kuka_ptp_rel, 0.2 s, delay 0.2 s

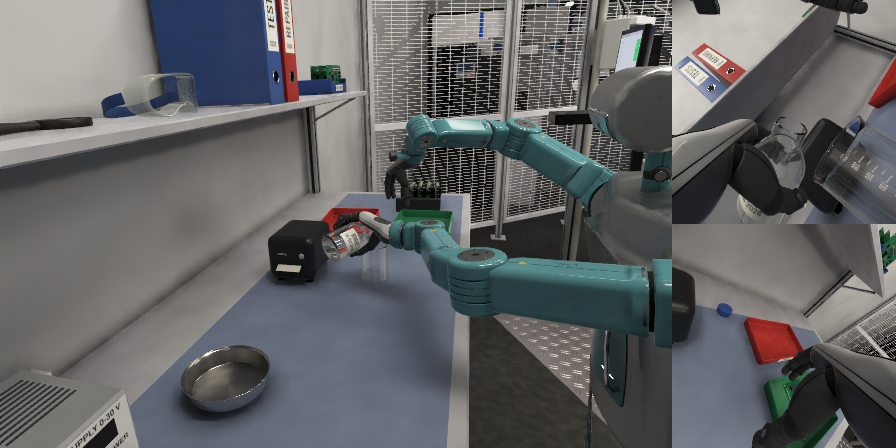R joints 136 53 -110 90 -108 94 -96, 595 -408 1034, 0 0 -100, 60 -80 0, 83, tips 15 -2 124, 21 95 125, 4 96 125. L joints 96 -15 -93 60 -6 -61 83, 690 -187 978, 78 -7 -62, -58 30 -76, 47, tips 16 -16 124, 21 -76 124, 4 -81 125. Torso joints 194. Camera 407 786 1362, 29 -90 -31, -96 -28 -6

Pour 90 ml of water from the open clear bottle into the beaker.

R: GRIP(83.0)
L: PTP_REL {A1 0.06, A2 -0.14, A3 -0.65, A4 -0.04, A5 -0.62, A6 -0.24, A7 -0.55}
L: GRIP(32.0)
